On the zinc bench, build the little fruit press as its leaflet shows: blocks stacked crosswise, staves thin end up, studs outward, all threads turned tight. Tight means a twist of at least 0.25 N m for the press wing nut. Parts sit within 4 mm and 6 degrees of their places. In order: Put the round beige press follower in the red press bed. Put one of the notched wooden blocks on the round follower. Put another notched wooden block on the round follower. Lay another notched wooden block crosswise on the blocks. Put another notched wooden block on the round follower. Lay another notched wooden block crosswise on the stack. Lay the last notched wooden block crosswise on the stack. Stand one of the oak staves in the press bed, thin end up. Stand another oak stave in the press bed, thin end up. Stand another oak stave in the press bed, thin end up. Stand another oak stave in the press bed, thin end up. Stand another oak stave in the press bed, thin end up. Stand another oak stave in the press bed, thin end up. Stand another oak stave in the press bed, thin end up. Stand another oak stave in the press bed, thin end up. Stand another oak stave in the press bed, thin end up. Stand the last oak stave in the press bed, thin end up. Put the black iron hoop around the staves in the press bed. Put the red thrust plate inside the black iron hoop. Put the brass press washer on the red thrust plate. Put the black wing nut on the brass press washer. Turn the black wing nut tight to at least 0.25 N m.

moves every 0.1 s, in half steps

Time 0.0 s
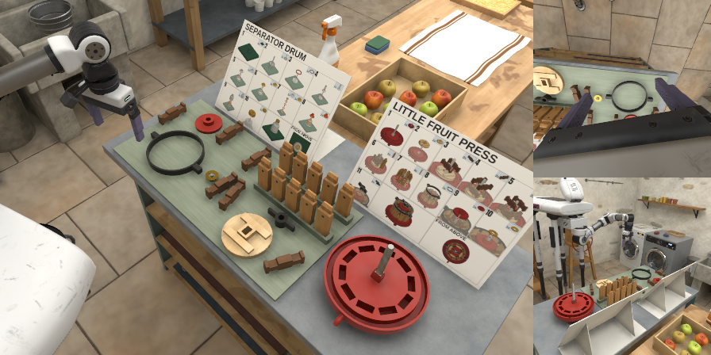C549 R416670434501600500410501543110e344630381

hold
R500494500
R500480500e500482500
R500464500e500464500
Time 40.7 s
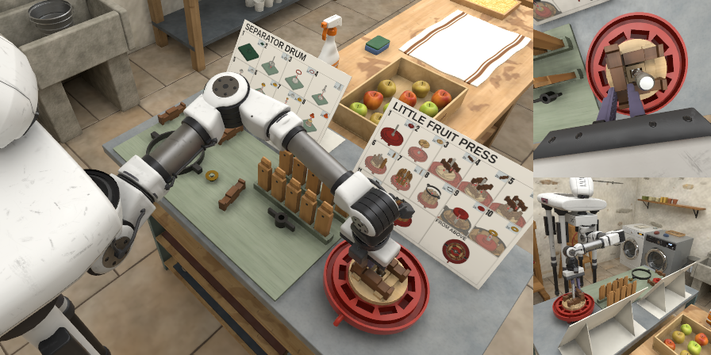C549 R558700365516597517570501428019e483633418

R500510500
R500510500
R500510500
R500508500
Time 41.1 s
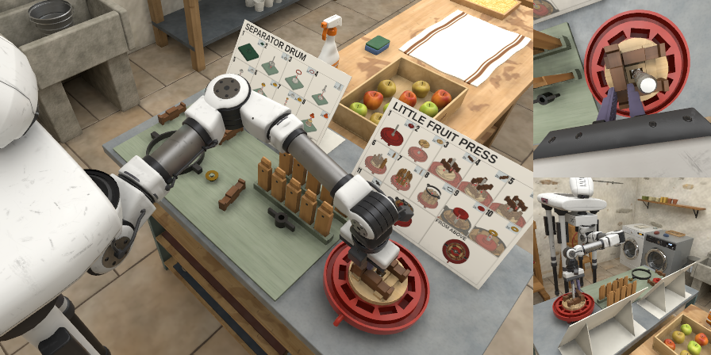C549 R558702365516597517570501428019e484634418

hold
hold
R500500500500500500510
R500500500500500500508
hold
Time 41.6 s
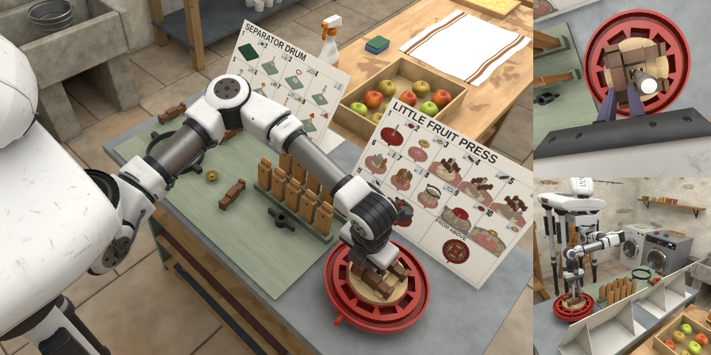C549 R558702365516597516570501428019e484634418

hold
hold
hold
R500498500
R500480500
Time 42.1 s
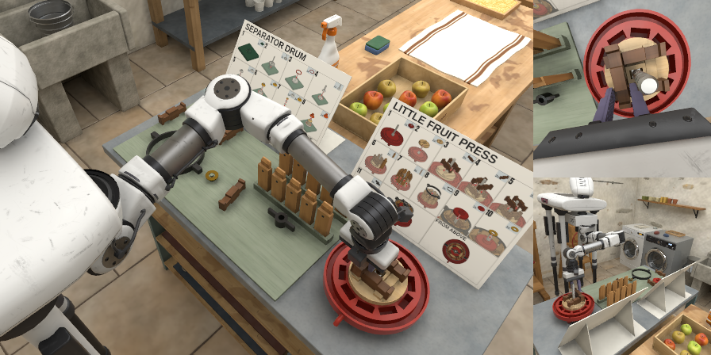C549 R558702365516597517570501428027e484634418

R498460503
R483454523
R466458547
R445472576
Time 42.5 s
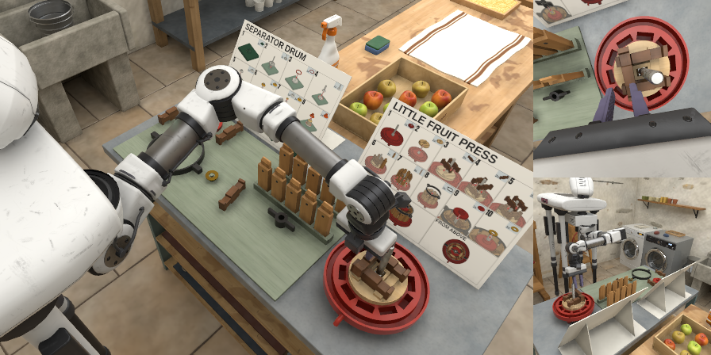C549 R556695368516597517570501428027e478630421

R429484597
R422492607500498500500
R421496608
R421498608e379510540
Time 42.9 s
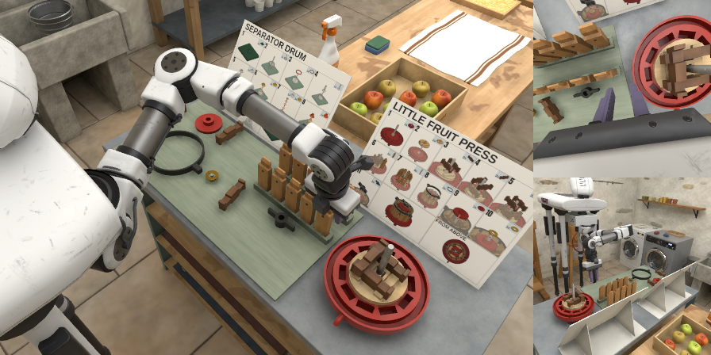C549 R539691392517597517570500429027e454629433

R422500607e380516532
R422500607e380516522
R421500608
R419500607
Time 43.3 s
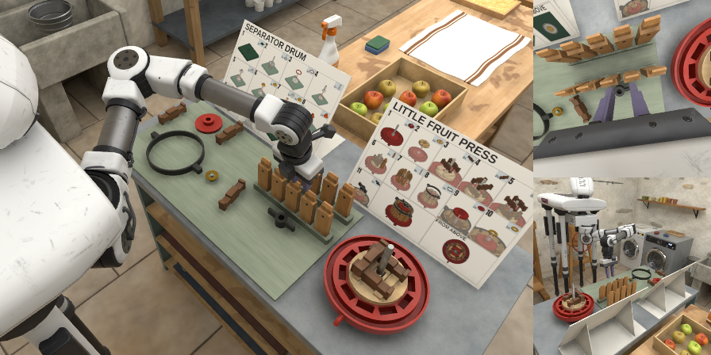C549 R523691415517597517570500429027e428632438

R421500608
R421500608499498502500
R421500608
R422500607
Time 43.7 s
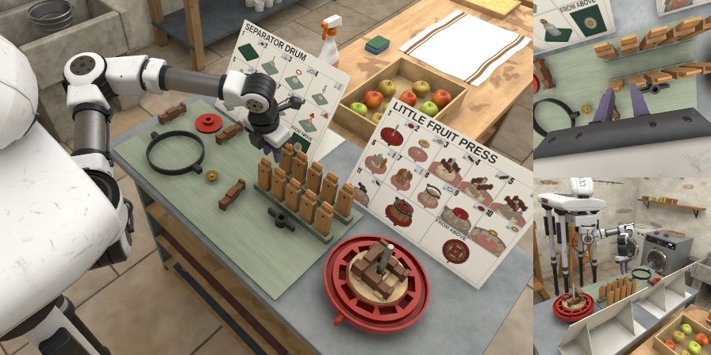C549 R506691438516597516571500429027e406636436

R422500607
R421504608
R421510608e446526483
R424518608e458530487
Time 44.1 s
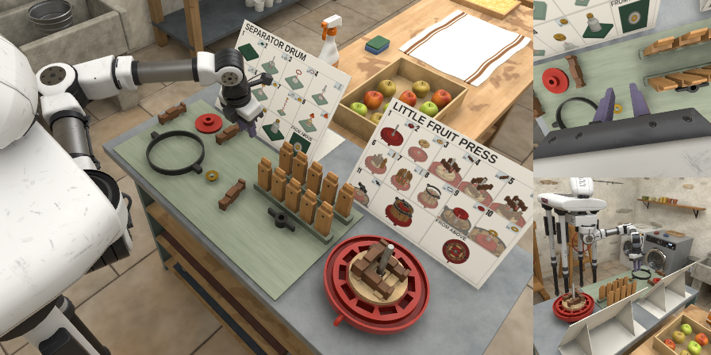C549 R489692461516597516571500429027e391640432

R425526606e462530487
R427542600
R434558590
R449580569
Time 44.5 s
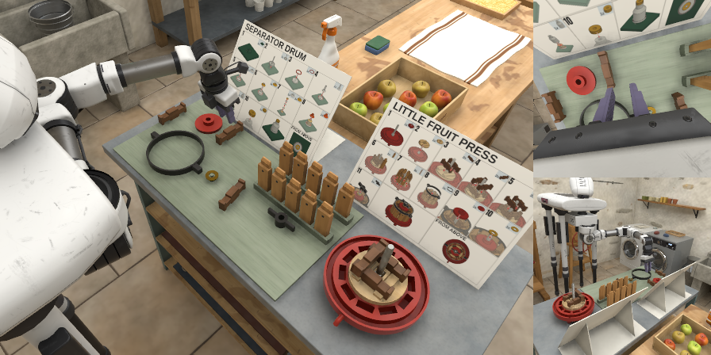C549 R475698480516597516571500429027e384648430

R469590546
R485576524500500500500
R497552510
R503526502
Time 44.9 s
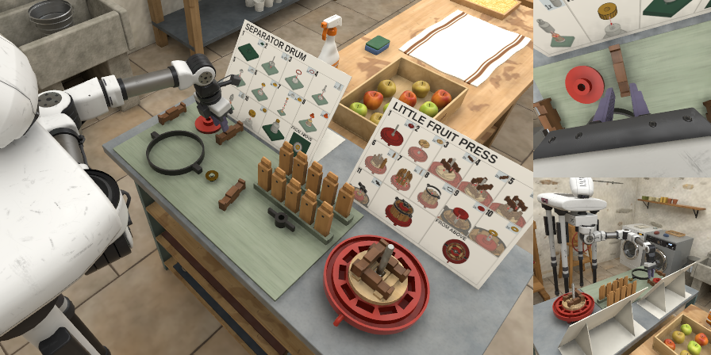C549 R469716489516597515571499429027e384656430

R502508501
hold
hold
hold
R502518501
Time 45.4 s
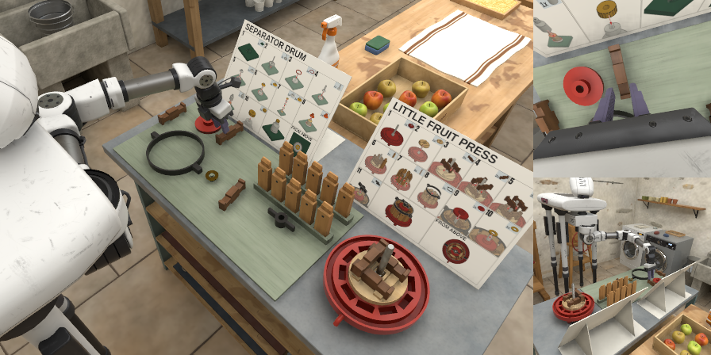C549 R470717489516597516571500429027e384656430

R506534502499498502500
R508538503
R506530505
R500518503
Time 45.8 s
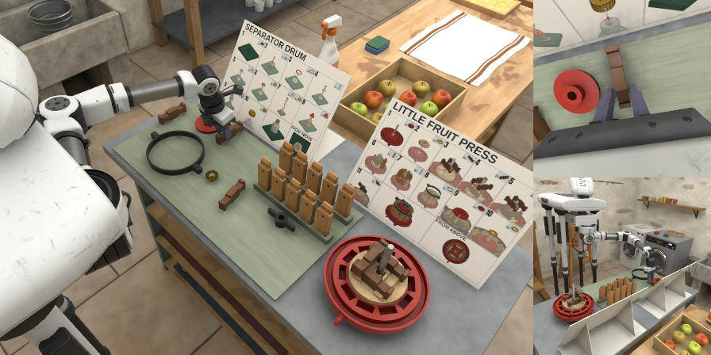C549 R471725490515598515571500430027e386659431

R500506500
hold
hold
hold
R500500500500500500473
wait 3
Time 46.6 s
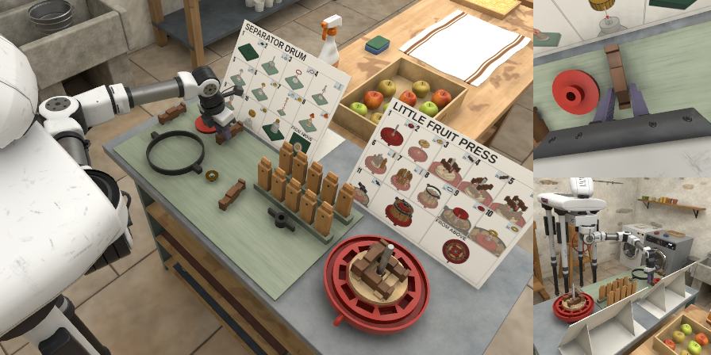C549 R471725490515598516571500430020e386660431

hold
hold
R500486500
R500466500
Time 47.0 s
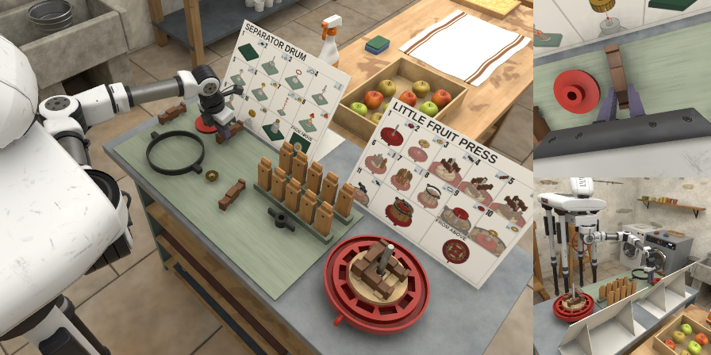C549 R471723490516598515571500430019e386659431

R500436500
R501408498
R506388492
R511378485
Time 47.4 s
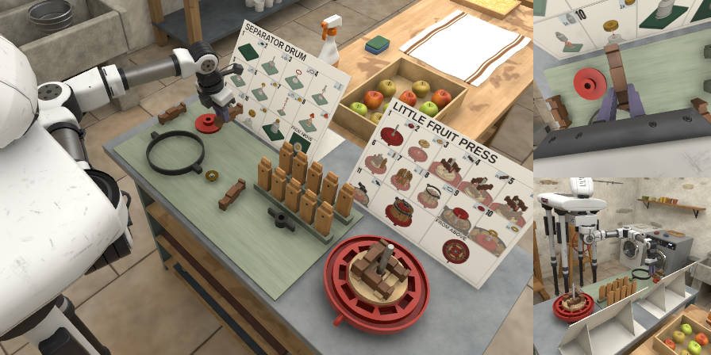C549 R472703489516597516571500430019e386650431

R519376474
R528380461e514444498
R540396445
R555418428
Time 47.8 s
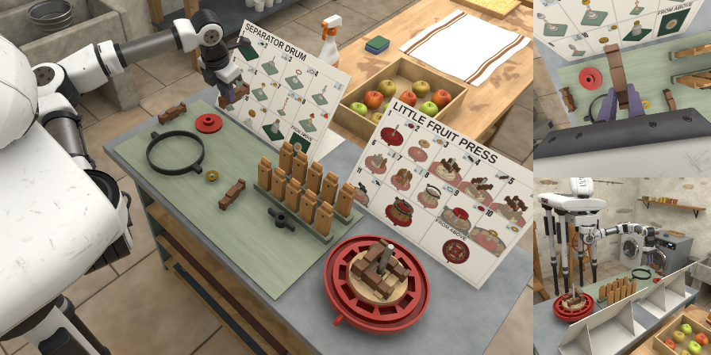C549 R477681481516597516571500430019e388638430

R566442412500502500500
R573466400
R575482397
R577488395500500500500
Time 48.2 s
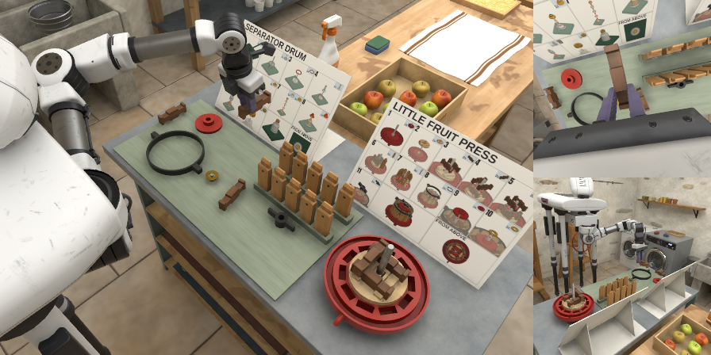C549 R492672461516597516571500429019e395630431

R577488395
R577486395
R577486395e574484514
R578488396e586506521
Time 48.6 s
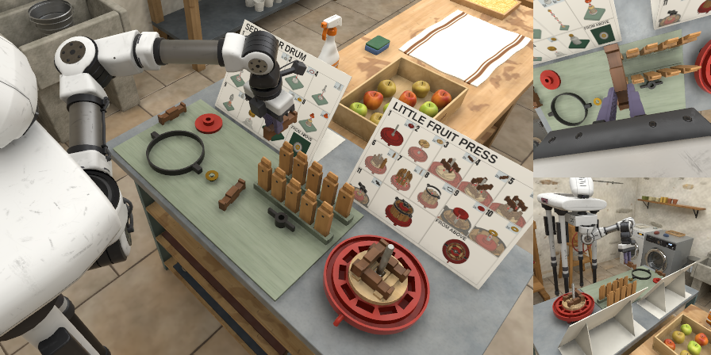C549 R510669435515597516571500429019e409624433

R578488396e593502516
R577488398
R577486395e602492500
R577486395e611504497
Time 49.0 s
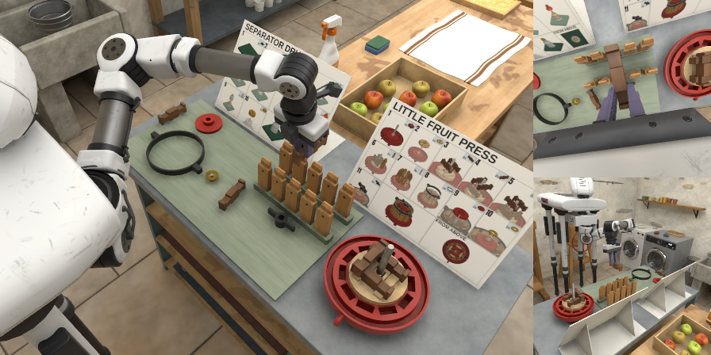C549 R526666413515598516571500429019e430623435

R577488395e612494485
R578488396e607480472
R577486395501502498500e607478462
R577486395e613502461
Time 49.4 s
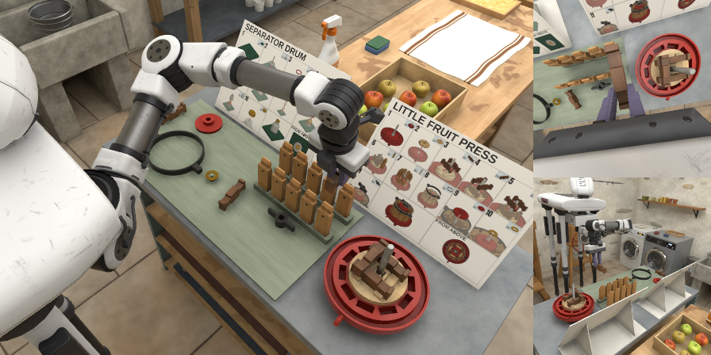C549 R542664391515597516570501429019e454620429

R577486395e615510455
R578488396e608502443
R577488395
R577488395
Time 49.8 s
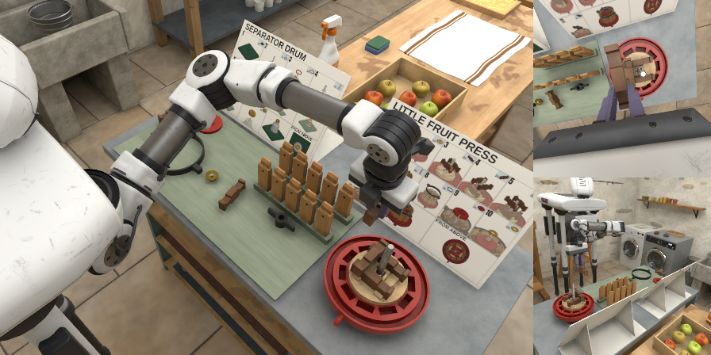C549 R559661368515598516570501429019e477620417

R567510408
R550554432
R532594459
R516618482498502499500
